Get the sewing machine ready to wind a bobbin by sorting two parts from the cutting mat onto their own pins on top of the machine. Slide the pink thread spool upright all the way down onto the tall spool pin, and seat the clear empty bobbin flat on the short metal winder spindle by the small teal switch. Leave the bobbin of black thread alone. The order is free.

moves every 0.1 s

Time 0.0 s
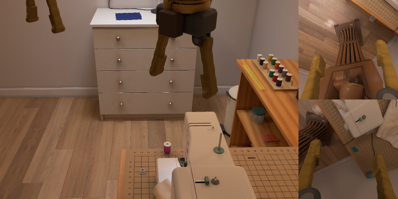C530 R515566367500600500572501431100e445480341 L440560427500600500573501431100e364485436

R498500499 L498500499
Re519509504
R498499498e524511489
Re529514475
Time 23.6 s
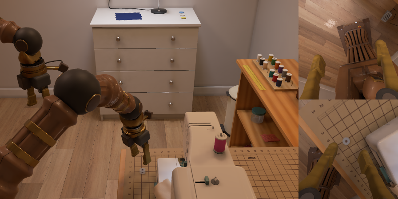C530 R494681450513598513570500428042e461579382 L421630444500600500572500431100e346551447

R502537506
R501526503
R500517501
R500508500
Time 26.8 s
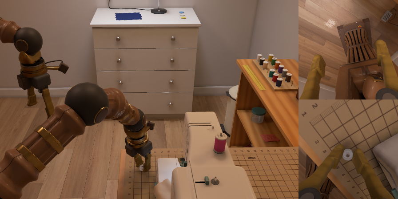C530 R496690452512598512571500429019e464589388 L421630444500600500572500431100e347551447

R499444488500505500500e500481485
R502439479500508500500e499476480
R504439472500510500500
R505440466500511500500
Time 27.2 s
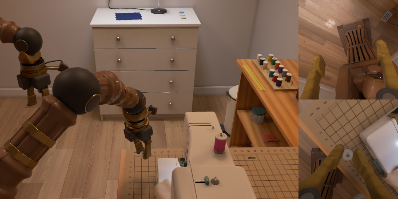C530 R497670446513598512564501423019e462576378 L421630444500600500572500431100e346552447

R506440464499511500500 L499499499
R506440463499511500500
R507440464499512501500
R507440464499512501500
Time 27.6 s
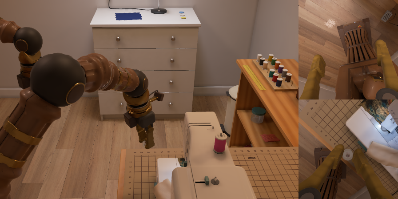C530 R500650434515598510553501415019e458564365 L421630444500600500572500431100e346552447

R509440464499512500500
R510442462499511500500e499491479
R513444458500512500500
R515449453500512500500
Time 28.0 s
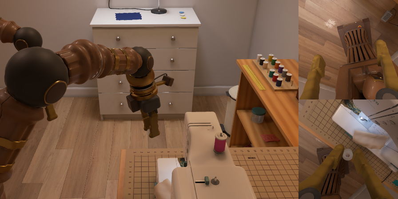C530 R504630421516598508541501409019e454557353 L421630444500600500572500431100e346552447

R518454450500512500500
R522460448499512500500
R527465446499512500500
R532473444499512500500
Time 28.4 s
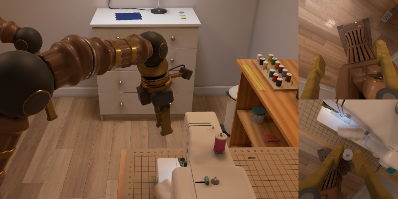C530 R512617404516598506528501404019e452553340 L421630444500600500572500431100e347552447

R534479443499512500500e519511490
R536486443499512500500e522514492
R537491443499512500500e524515494
R537494444499511500500e525516497
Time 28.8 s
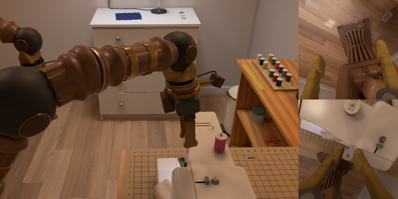C530 R525612385516599503514501401019e455555331 L421630444500600500572500431100e346552447

R536496446499510499500e525517499
R530502453499509499500
R523508462499508499500
R513512476
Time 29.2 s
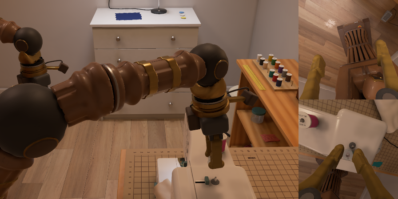C530 R536613370517599501504500400019e459559326 L421630444500600500572500431100e346552447

R505512487
R500509495
hold
hold
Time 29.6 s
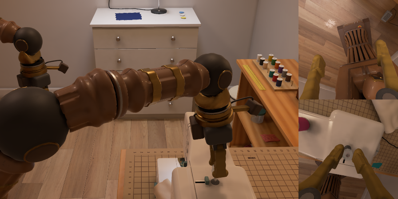C530 R537616369517598500503500400019e460559325 L421630444500600500572500431100e346552447

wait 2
R498500498
R498502498
R498504498
R498504497
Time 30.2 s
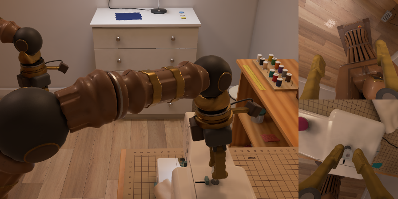C530 R537617369517598500503500400019e460559325 L421630444500600500572500431100e346552447

R499504497
R499504498
R499505498
R498505499
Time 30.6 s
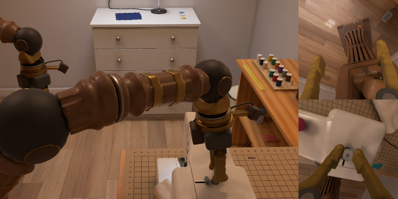C530 R537619368517598500503500400019e460560324 L421630444500600500572500431100e346552447

R498504499
R498503499
R498503498
R498505498
